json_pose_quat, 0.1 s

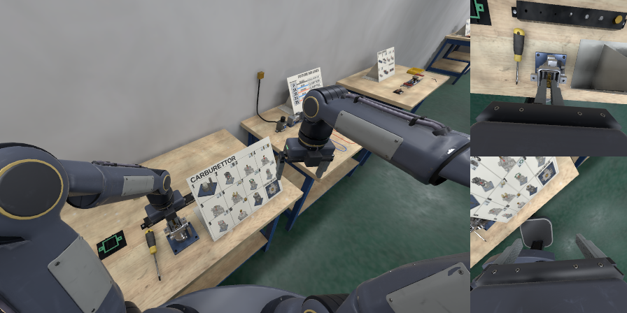R 391 -214 369, 0 0 -100, 0 -100 0, 110. L 378 197 161, 0 0 -100, 55 -84 0, 8. Base. Camera 55 -5 771, 72 -4 -69, -6 -100 0
{"right": {"position": [0.391, -0.214, 0.369], "rotation": [0.000, -1.000, 0.001, 0.001], "gripper": 0.110}, "left": {"position": [0.378, 0.197, 0.161], "rotation": [0.001, -0.958, -0.287, 0.000], "gripper": 0.008}, "base": [0.000, 0.000, 0.000]}

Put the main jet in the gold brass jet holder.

{"left": {"position": [0.378, 0.197, 0.158], "gripper": 0.000}}
